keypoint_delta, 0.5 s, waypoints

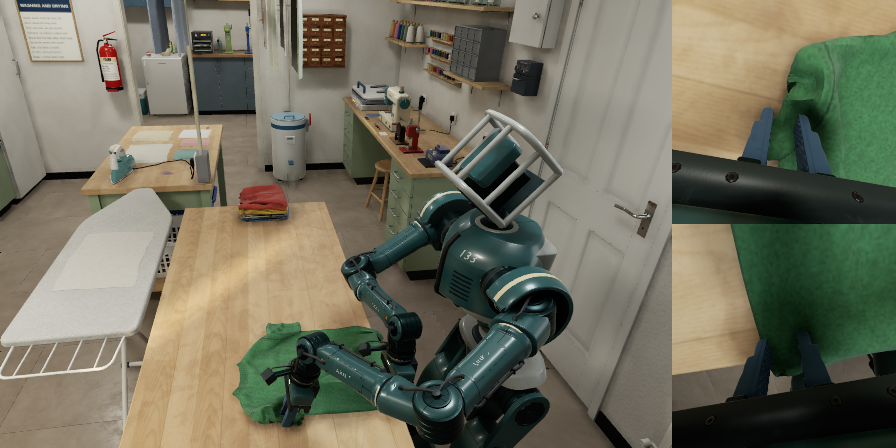R 157 894 817, -9 99 -7, -19 5 98, 29. L -95 892 750, -30 95 -6, -19 0 98, 23. Base. Camera 1790, 1 46 89, 100 -2 0

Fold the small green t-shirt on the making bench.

R499502500497501517504500481 L499504500505500484499500516 B500500500
